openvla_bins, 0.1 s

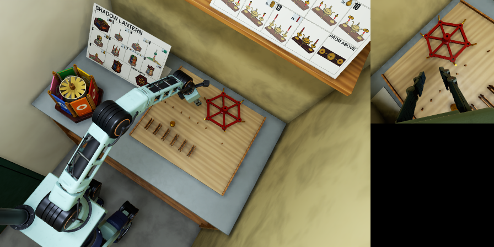R 51 -123 1341, 23 16 96, 46 85 -25, 46. Base. Camera 1321, 12 -33 -93

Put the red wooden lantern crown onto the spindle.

150 134 135 130 131 127 85 128 128 128
